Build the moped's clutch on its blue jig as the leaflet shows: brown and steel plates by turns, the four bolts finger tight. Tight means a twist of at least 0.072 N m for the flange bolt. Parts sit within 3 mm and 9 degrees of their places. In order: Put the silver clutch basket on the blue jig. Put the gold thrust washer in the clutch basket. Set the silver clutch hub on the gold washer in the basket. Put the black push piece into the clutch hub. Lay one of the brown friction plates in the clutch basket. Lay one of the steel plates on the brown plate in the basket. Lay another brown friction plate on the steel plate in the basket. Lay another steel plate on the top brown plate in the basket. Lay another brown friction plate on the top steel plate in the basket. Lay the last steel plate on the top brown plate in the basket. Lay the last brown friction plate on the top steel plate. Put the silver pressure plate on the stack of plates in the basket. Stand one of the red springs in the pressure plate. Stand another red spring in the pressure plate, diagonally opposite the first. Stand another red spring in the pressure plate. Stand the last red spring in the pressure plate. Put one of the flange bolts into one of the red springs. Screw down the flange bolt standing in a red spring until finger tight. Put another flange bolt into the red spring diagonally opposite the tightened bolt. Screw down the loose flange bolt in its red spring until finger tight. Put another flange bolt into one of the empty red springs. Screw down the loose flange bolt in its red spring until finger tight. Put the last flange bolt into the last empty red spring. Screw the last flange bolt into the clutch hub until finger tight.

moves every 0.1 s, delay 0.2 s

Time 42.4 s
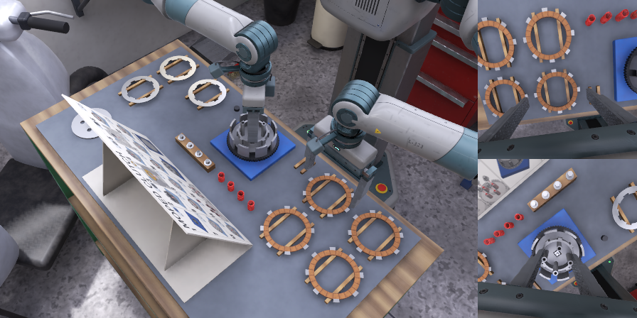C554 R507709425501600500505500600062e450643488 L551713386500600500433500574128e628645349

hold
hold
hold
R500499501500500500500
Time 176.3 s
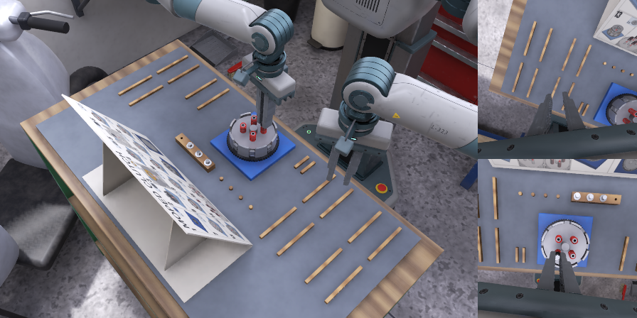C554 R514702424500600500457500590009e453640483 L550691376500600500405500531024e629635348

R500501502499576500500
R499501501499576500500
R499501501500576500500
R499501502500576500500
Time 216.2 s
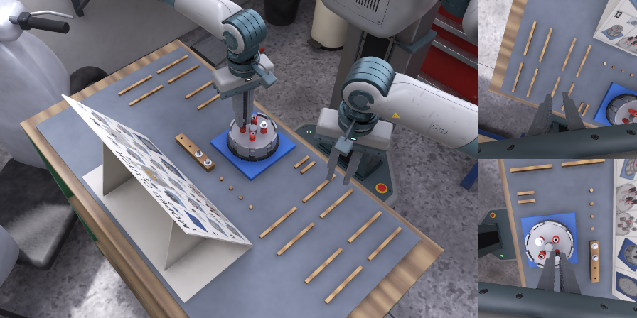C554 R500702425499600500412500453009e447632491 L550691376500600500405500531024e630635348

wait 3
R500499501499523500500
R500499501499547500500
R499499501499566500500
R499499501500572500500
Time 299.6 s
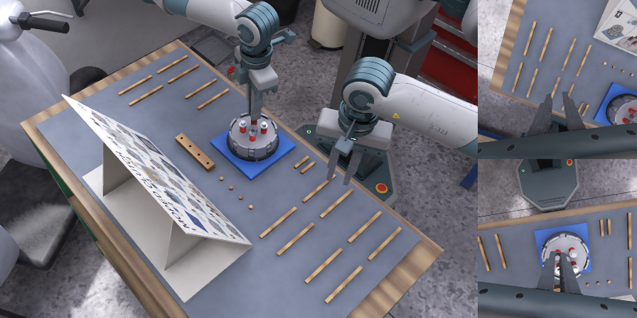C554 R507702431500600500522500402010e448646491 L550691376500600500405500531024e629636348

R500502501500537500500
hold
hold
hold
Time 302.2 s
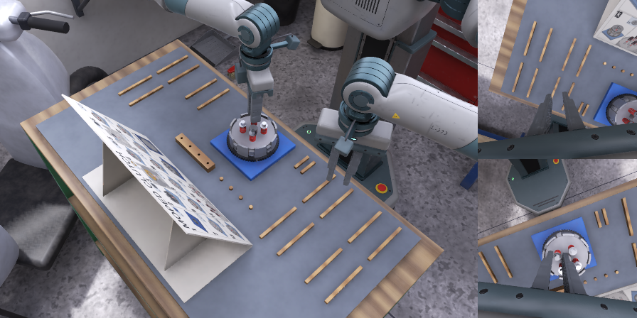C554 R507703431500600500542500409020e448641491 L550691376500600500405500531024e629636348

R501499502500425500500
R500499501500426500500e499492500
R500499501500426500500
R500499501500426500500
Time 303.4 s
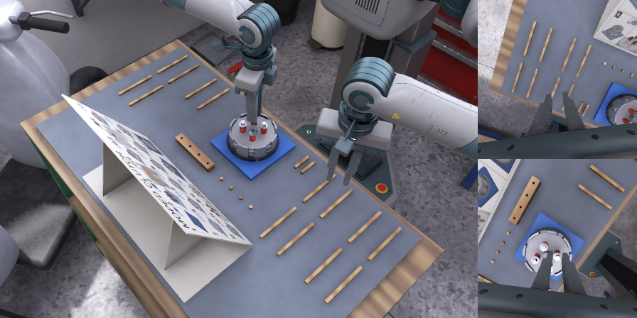C554 R508703431500600500521500598020e447636491 L550691376500600500405500531024e629636348

R500499502500425500500
R500499502500425500500
R500498502500426500500
R500497501500426500500
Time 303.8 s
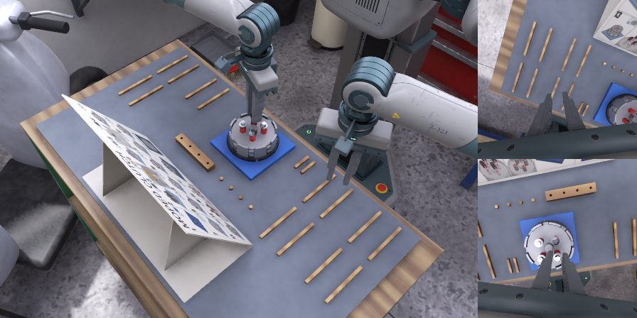C554 R508703431500600500442500581020e447634491 L550691376500600500405500531024e629636348

R501497501500426500500
R501498501500440500500
R501498501500462501480
R500499501
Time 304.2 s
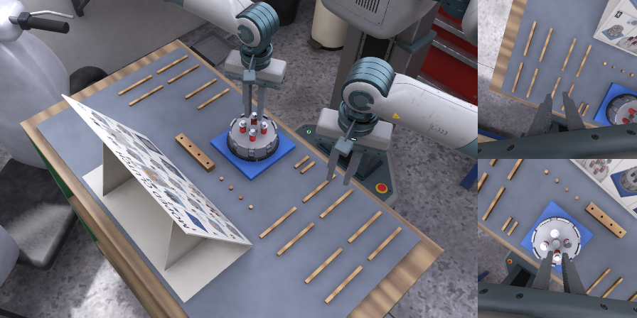C554 R508703431500600500401500513020e447633491 L550691376500600500405500531024e629636348

hold
hold
R500499501500500500500
R500499501500514500500
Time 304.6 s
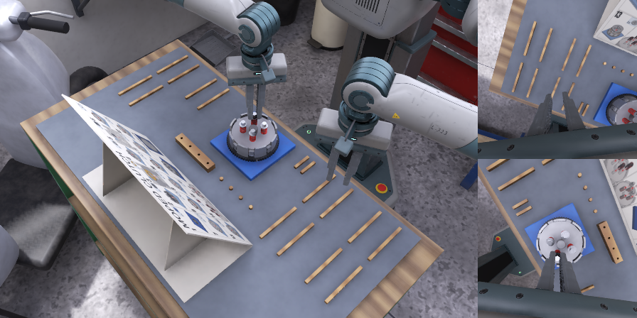C554 R508703431500600500401500489010e447632490 L550691376500600500405500531024e629636348

R500499502500537500500
R500499502500557500500e500501500
R500499502500569500500
R500499502500573500500
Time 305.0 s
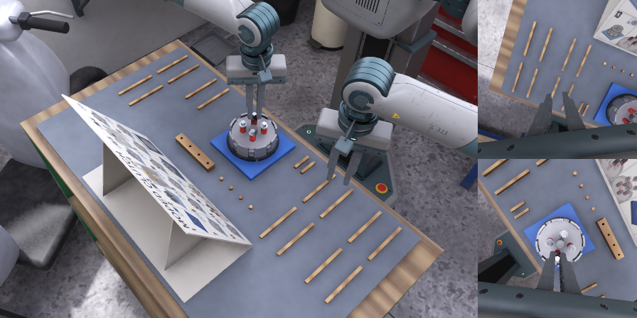C554 R508703431500600500401500511010e447633491 L550691376500600500405500531024e629636348

R500499502500574500500
R500499502500574500500
R500499502500574500500
R500499502500574500500
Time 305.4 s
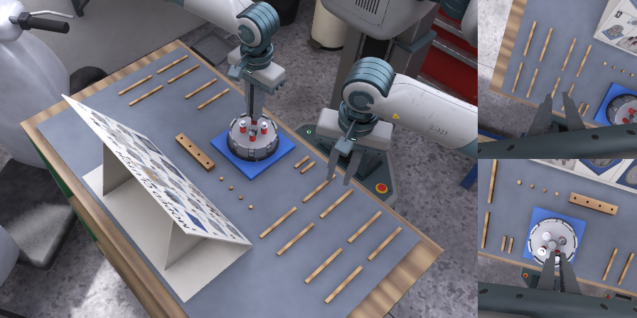C554 R508703431500600500439500579010e447634491 L550691376500600500405500531024e629636348

R500499502500575500500
R501499502500575500500e500502500
R501499501500575500500
R501499501499574500500
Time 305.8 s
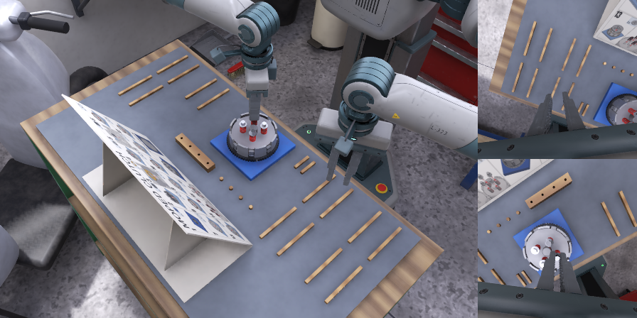C554 R507703431500600500517500599010e447635491 L550691376500600500405500531024e629636348

R501499501499574500500
R500499501499574500500
R500499501499575500500
R500499501499575500500
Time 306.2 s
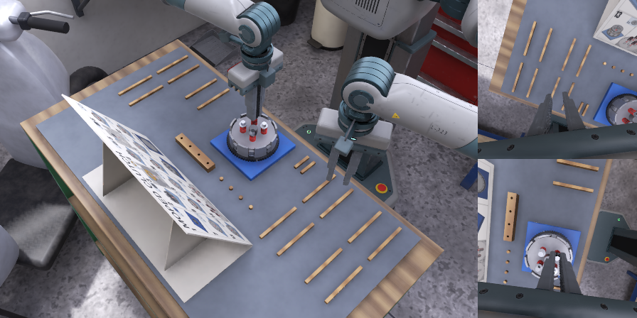C554 R508703431500600500584500554010e447636491 L550691376500600500405500531024e629636348

R500499501499575500500
R500500500499574500500
R500500500499574500500e500506501
R500499500499574500500
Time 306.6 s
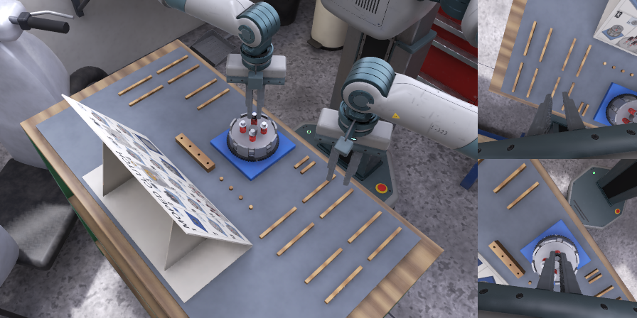C554 R508703431500600500596500474010e447639491 L550691376500600500405500531024e629636348

R499499501499575500500
R499499501499575500500
R500499501500575500500
R500500501500574500500
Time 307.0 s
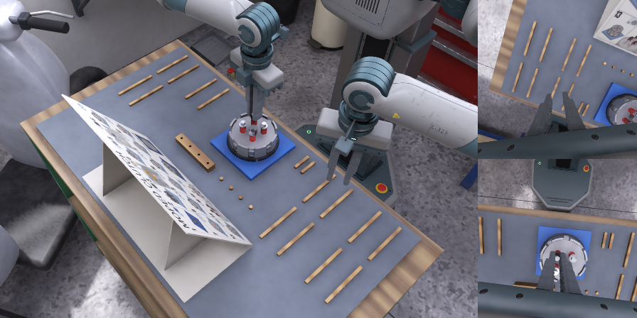C554 R507703431500600500546500411010e448641491 L550691376500600500405500531024e629636348

R500500501500564500500e501503499
R500500501500542500500
hold
hold
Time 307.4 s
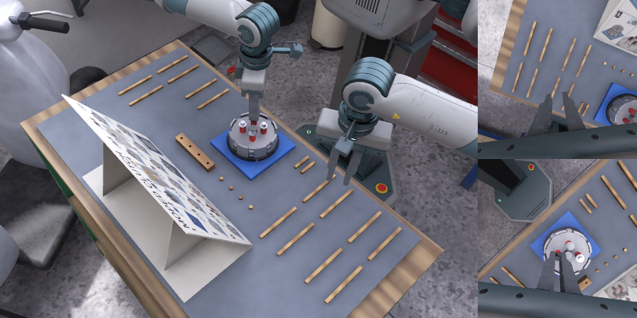C554 R507703431500600500470500405010e448642491 L550691376500600500405500531024e629636348

hold
hold
R500500502500501500515
R500499502500500500510
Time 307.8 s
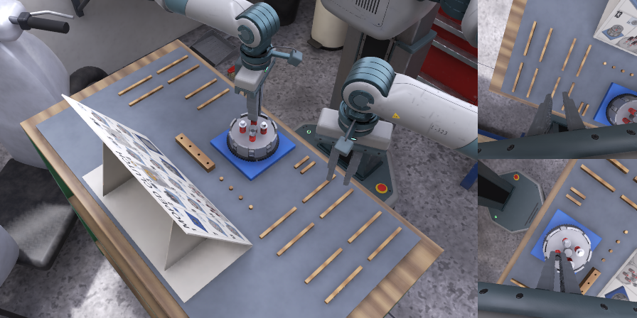C554 R507703431500600500460500408010e448642491 L550691376500600500405500531024e629636348

hold
hold
R500499501500498500500
R501499501500480500500
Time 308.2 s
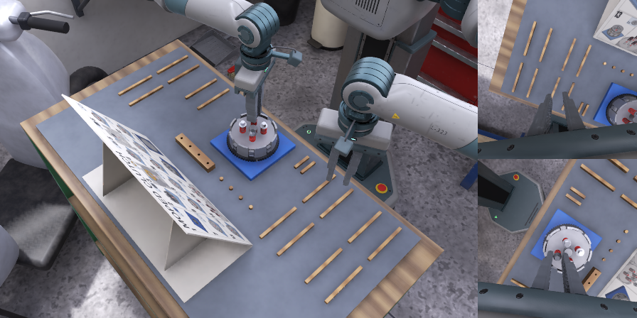C554 R507703431500600500460500408020e448642491 L550691376500600500405500531024e629636348

R501499501499457500500
R501499501499438500500
R500499502499429500500
R500500502500427500500
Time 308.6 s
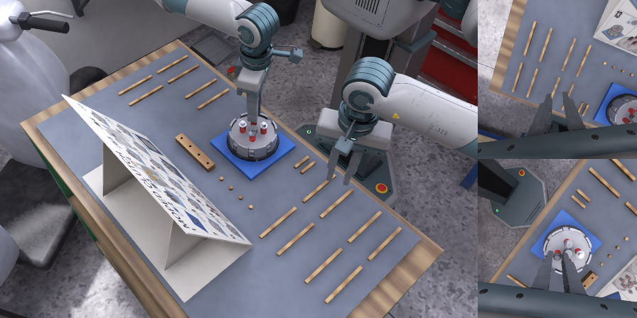C554 R508703431500600500485500401020e448641491 L550691376500600500405500531024e629636348

R500500502500426500500
R500499501500426500500
R500499501500426500500
R500499501499426500500
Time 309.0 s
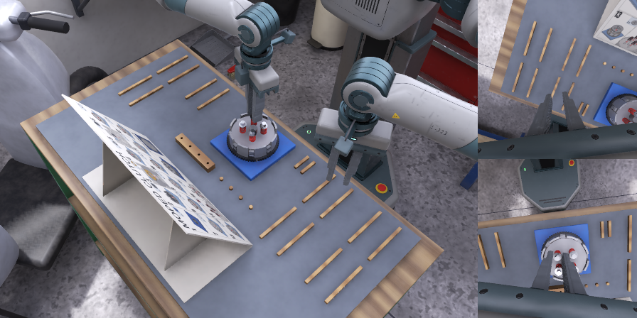C554 R508703431500600500562500421020e447640491 L550691376500600500405500531024e629636348

R500499502499425500500e499493501
R500499502499425500500
R500499501500425500500
R500500501500426500500
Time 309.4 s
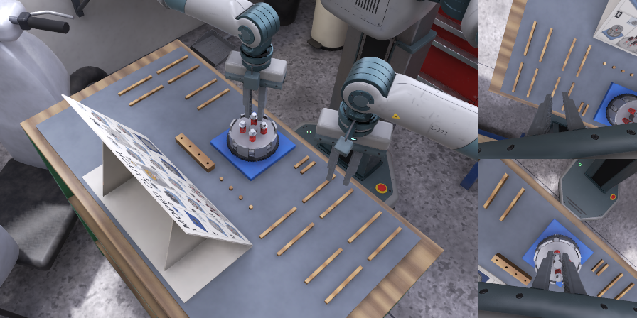C554 R507703431500600500600500493020e447638491 L550691376500600500405500531024e629636348

R500499501500426500500
R500499501500426500500
R500499501500425500500
R500499502500425500500
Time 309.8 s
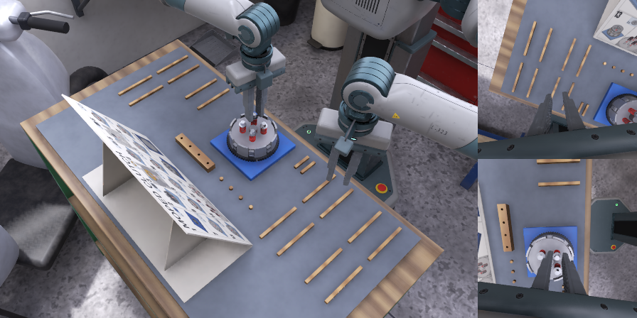C554 R508703431500600500573500569020e447636491 L550691376500600500405500531024e629636348

R500499502500425500500e500492499
R501499502500426500500
R501499501500426500500
R501498501500426500500
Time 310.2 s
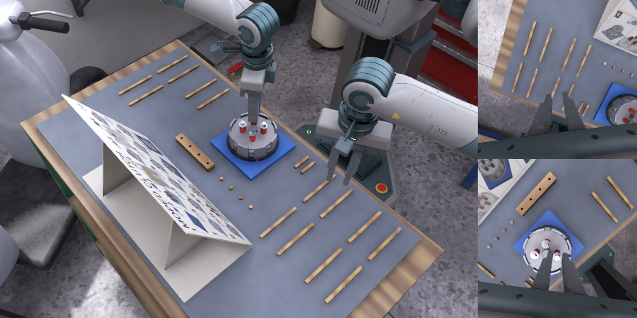C554 R508703431500600500498500600020e447634491 L550691376500600500405500531024e629636348

R500499501500426500500
R500499501500425500500
R500499501500425500500
R500499502500426500500e500494500
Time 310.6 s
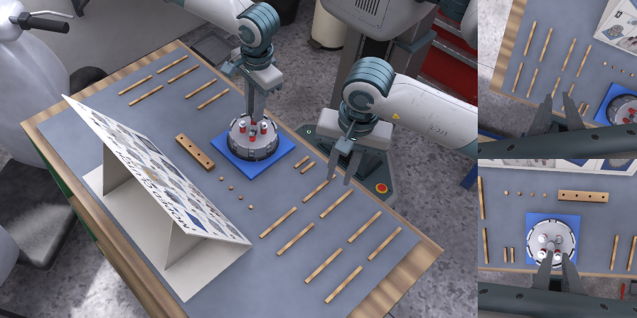C554 R508703431500600500425500566020e447633490 L550691376500600500405500531024e629636348

R500500502500442500500
R500499502500465500480
hold
R500499501
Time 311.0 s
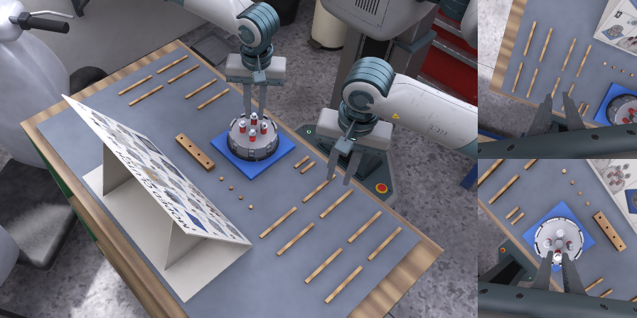C554 R508703431500600500400500497020e447632490 L550691376500600500405500531024e629636348

hold
hold
R500499501499516500500
R500499501499539500500
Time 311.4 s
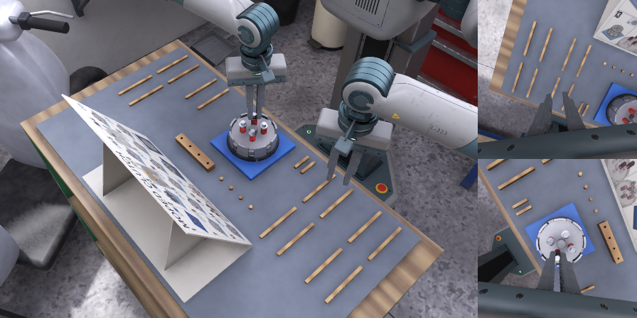C554 R508703431500600501401500490010e447632490 L550691376500600500405500531024e629636348

R500499501499559500500
R500499501500569500500
R500499501500573500500
R500499501500574500500
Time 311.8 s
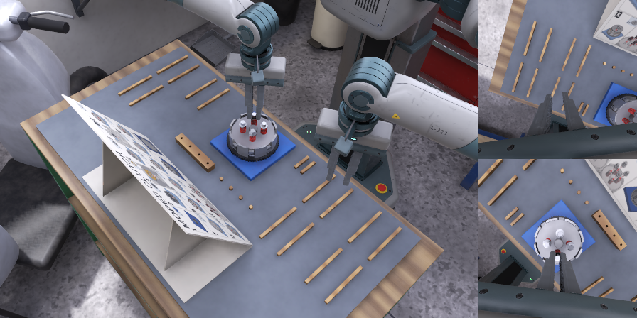C554 R508703431500600500405500531010e447633491 L550691376500600500405500531024e629636348

R500499502500574500500
R500499502500574500500
R500499502500574500500
R500499502500575500500e502502498
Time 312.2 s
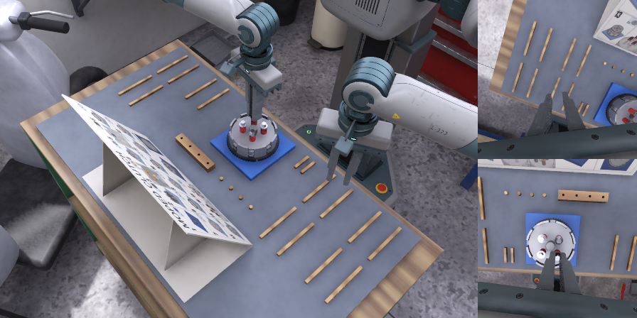C554 R508703431500600500458500591010e447635491 L550691376500600500405500531024e629636348

R500499502500575500500
R500499502500575500500
R501499502500574500500
R500499502500574500500
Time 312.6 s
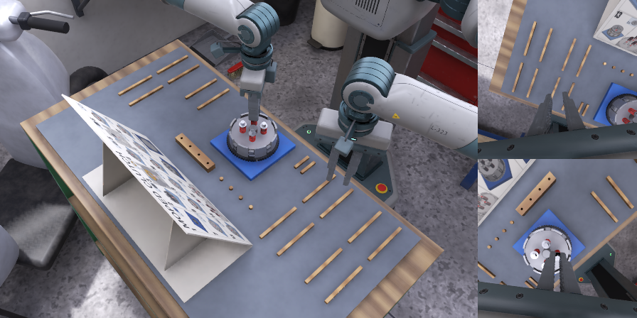C554 R508703431500600500539500592010e447635491 L550691376500600500405500531024e629636348

R500499502500574500500
R500499501500575499500
R500499501500575500500e500504500
R500499501500575500500
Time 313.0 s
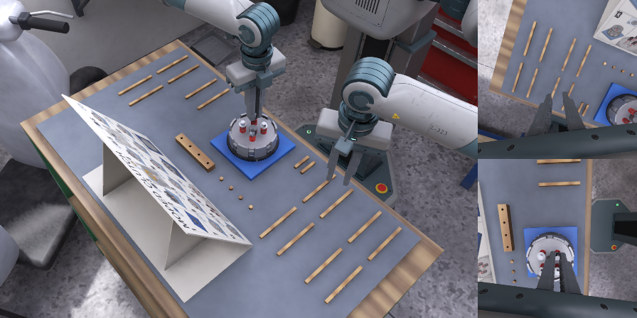C554 R507703431500600500594500534010e447638491 L550691376500600500405500531024e629636348

R501499501500574500500
R500499502499574500500
R500499502499574500500
R500499502499575500500
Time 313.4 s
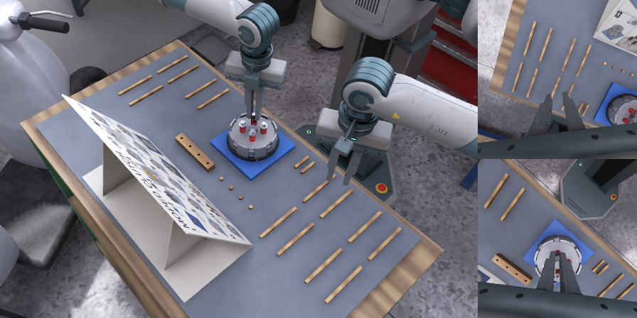C554 R507703431500600500588500453010e447639491 L550691376500600500405500531024e629636348

R501499501500575500500
R501499501500575500500
R501499501500574500500e501504499
R501499501499562500500
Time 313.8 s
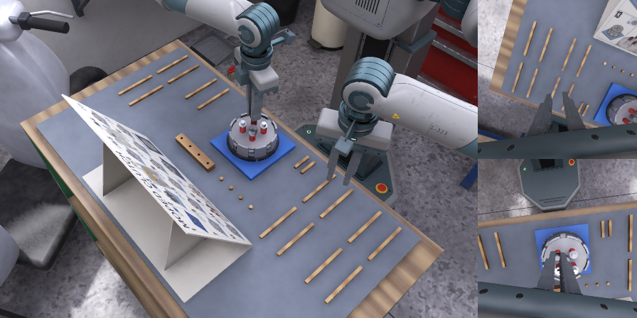C554 R507703431500600500524500403010e448642491 L550691376500600500405500531024e629636348

R500499501499540500500
hold
hold
hold
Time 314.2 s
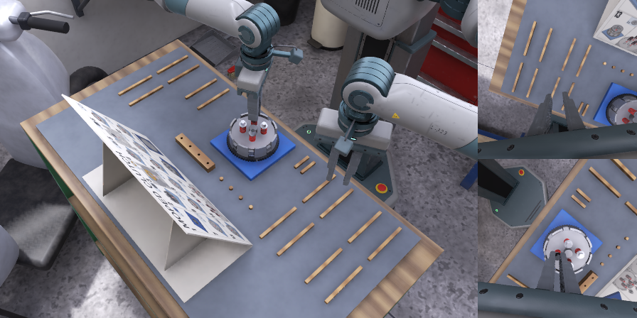C554 R507703431499600500463500407010e448642491 L550691376500600500405500531024e629636348

hold
R500499501500500500514
R500499501500500500510
R500499502500496500500
